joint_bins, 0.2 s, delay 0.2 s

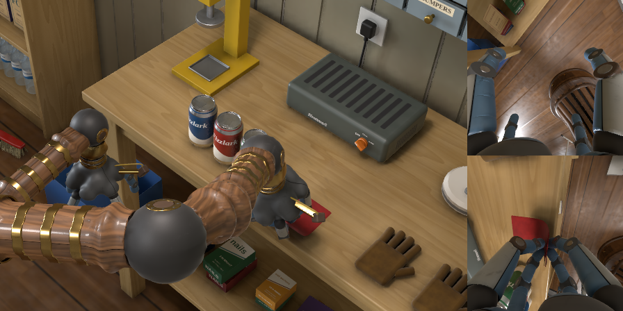R joints 66 104 -117 98 90 -43 -106, 744 -506 930, 35 2 -94, -71 66 -25, 10, tips 0 -14 179, 16 2 180, 1 15 179, -14 0 178. L joints -83 49 83 93 -49 -97 85, 580 -91 745, 0 0 -100, 0 -100 0, 195, tips 0 110 179, 110 0 179, 0 -110 179, -110 0 179. Torso joints 318. Camera -126 -1095 2199, 53 45 -72, 67 -74 4

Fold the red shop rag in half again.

108 125 127 95 151 94 108 9 128 128 128 128 128 128 128 128 128 128 128 128 128 128 128 128 128 128 128 255 128 128 128 128 128 128 128 128 128 128 128 128 128
